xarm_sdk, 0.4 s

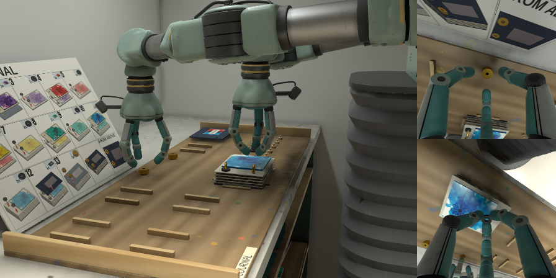R 404 21 84, -1 0 -100, 0 100 0, 14, tips 0 -14 147, 13 7 147, -14 8 147. L 651 56 50, 0 0 -100, 72 -69 0, 48, tips 0 32 147, 27 -16 147, -28 -16 147. Base. Camera 201 937 325, 31 -92 -23, -95 -32 0
right.set_servo_cartesian([403.7, 21.0, 84.3, -179.7, -0.3, -179.8])
right.set_gripper_position(84)
right.move_thumb(0.0, -14.3, 146.7)
right.move_index(12.6, 7.3, 146.6)
right.move_middle(-13.8, 8.3, 146.9)
left.set_servo_cartesian([651.1, 55.7, 49.9, 180.0, -0.2, 46.1])
left.set_gripper_position(286)
left.move_thumb(0.0, 32.0, 146.6)
left.move_index(27.4, -16.0, 146.7)
left.move_middle(-27.8, -16.0, 146.8)
base.move(0.0, 0.0, 0.0)

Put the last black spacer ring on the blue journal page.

right.set_servo_cartesian([394.9, 57.4, 69.3, -180.1, -0.2, -179.7])
right.set_gripper_position(3)
right.move_thumb(0.0, -10.4, 145.1)
right.move_index(7.7, 5.6, 145.0)
right.move_middle(-7.8, 3.3, 142.9)
left.set_servo_cartesian([651.0, 56.1, 49.9, 180.0, -0.2, 46.0])
left.move_thumb(0.0, 32.7, 146.7)
left.move_index(27.2, -15.5, 146.8)
left.move_middle(-28.1, -16.3, 146.9)
base.move(0.2, 0.0, 0.0)
